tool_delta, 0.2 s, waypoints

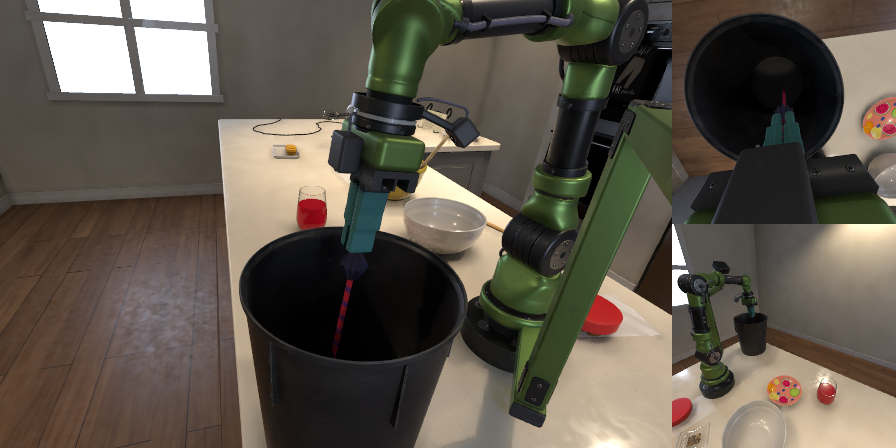R 36 197 365, -12 99 -4, -35 0 94, 6. Camera 497, 3 44 90, 100 -6 0

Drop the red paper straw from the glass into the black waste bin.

R500500500500500500550
